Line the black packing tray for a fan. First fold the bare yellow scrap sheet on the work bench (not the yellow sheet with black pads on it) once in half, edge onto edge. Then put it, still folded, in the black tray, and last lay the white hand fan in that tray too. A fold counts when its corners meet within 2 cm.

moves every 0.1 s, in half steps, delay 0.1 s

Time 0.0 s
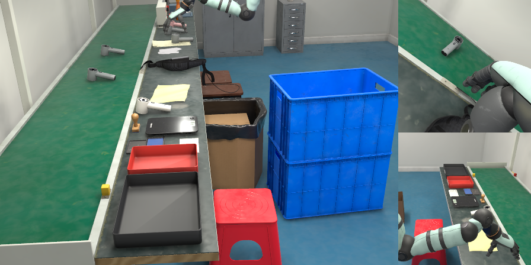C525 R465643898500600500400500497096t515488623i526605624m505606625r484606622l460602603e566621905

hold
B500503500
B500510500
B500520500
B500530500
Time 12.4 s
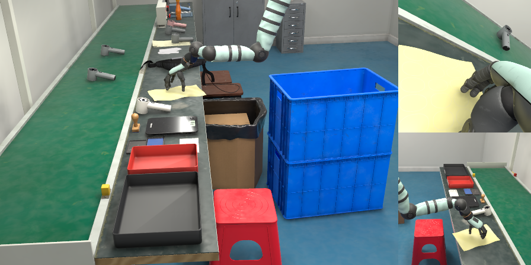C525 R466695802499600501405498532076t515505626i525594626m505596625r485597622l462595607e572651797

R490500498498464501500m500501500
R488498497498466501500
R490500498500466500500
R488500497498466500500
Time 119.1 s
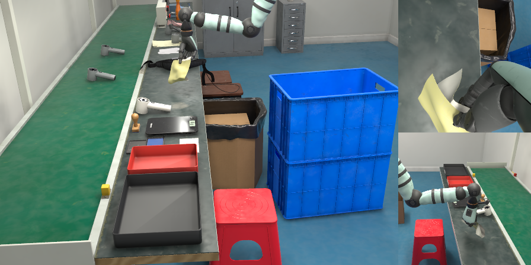C525 R475664814463580452548560564000t516538625i521552626m505551626r489547622l472548609e563623809

R503500507500536498500
R501500506500536500500
R503500507500536500500
R501500506500538500500
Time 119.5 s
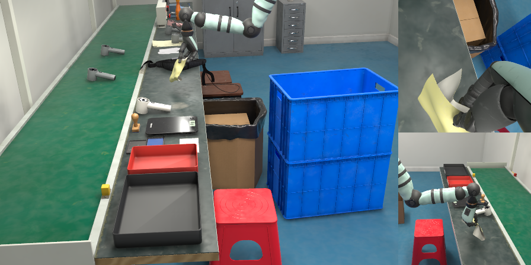C525 R475665816452580464564560548000t516538625i521552626m505551626r489547622l472548609e563624809

R501500506500536500500
R501500506500536500500
R501500506500536500500
R501500504500534500500
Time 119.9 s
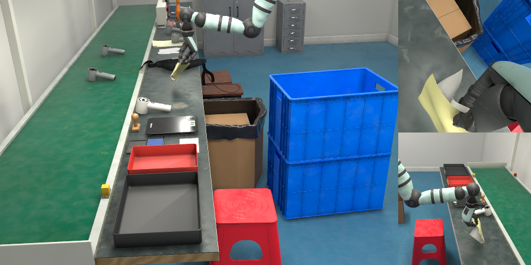C525 R475665818444580479575560528000t516538625i521552626m505551626r489547622l472548609e563624809

R501500504500528500500
R501500504500520500500
R500500502500512500500
hold
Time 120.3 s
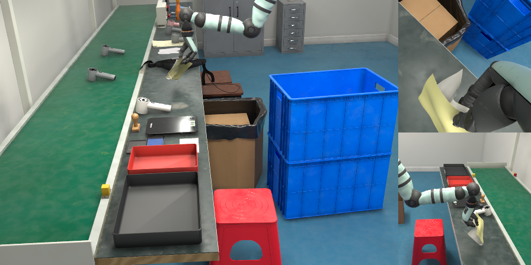C525 R475665819440580492579560512000t516538625i521552626m505550626r489547622l472548609e563624809

hold
hold
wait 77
R498502500
R485518503
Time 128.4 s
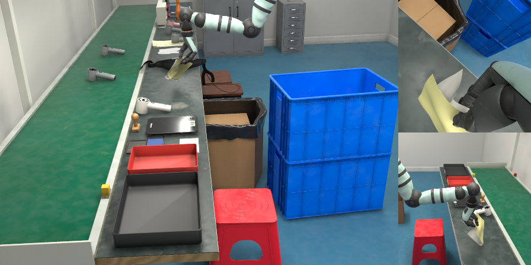C525 R475665819440580493579560510000t516538625i521552626m505550626r489547622l472548609e563624809

R470534505
R464542506500502500500
R470546503
R491548502
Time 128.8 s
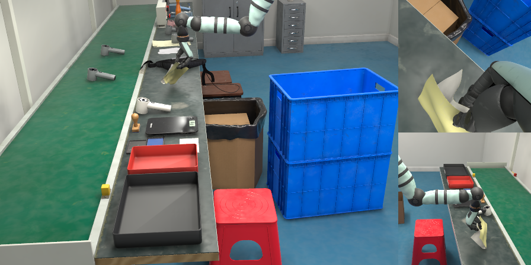C525 R469672820441580493580560509000t516538625i521552626m505550626r489547622l472548609e559621809

R510546500
R523544497
R524542493
R525538491500498502500
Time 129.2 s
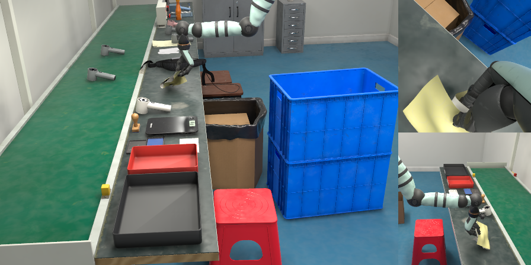C525 R471682820440580493580560509000t516538625i521552626m505551626r489547622l472548609e560622809

R522534487500496502500
R521532482500496500500
R517528479500496498500
R514524477500494498500
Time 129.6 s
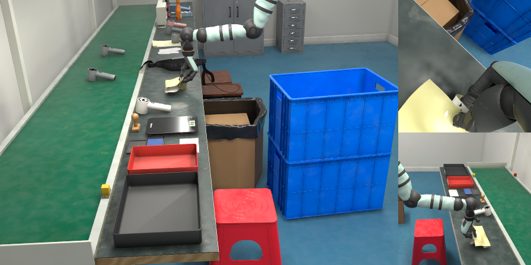C525 R475689817440579492579561511000t516537625i521551626m505551626r489549623l472548609e565625808

R511522472500494500500e506502483
R507518471500494500500e505502481
R507516469500494498500
R509514469500494498500
